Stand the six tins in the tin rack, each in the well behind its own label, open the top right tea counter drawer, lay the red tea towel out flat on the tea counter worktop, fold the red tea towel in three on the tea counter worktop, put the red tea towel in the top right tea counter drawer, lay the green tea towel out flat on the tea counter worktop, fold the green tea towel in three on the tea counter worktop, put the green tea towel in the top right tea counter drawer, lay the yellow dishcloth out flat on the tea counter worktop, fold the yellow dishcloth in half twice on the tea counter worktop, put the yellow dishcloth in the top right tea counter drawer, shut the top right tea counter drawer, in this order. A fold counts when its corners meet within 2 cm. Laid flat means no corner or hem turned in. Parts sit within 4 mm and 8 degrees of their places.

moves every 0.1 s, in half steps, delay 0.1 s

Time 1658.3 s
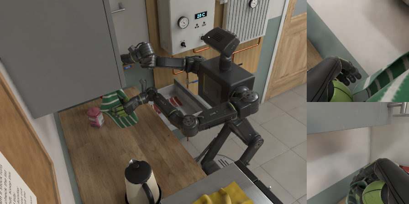C539 R428659507442571460424471558000t518551620i525558626m504549623r487549622l472551609e475679570 L425703499403514520520500598046t515484625i521423625m504422625r487422622l473420609e524710458

hold
hold
hold
hold
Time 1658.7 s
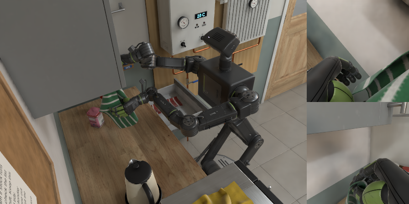C539 R428659507442571460424471558000t518551620i525558626m504549623r487549622l472551609e475679570 L425703499403514520520500598046t515484625i521423625m504422625r487422622l473420609e524710458

hold
hold
hold
hold
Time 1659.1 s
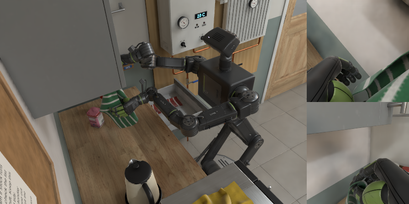C539 R428659507442571460424471558000t518551620i525558626m504549623r487549622l472551609e475679570 L425703499403514520520500598046t515484625i521423625m504422625r487422622l473420609e524710458

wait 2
L506498499t500496500i500501500m500501500r500506500l500506500
L509498501t501487498i500506499m500503499
L509496501t500494500i500505500m500505500r500505500
L509496501t500497500i500504500m500505500r500505500l500505500
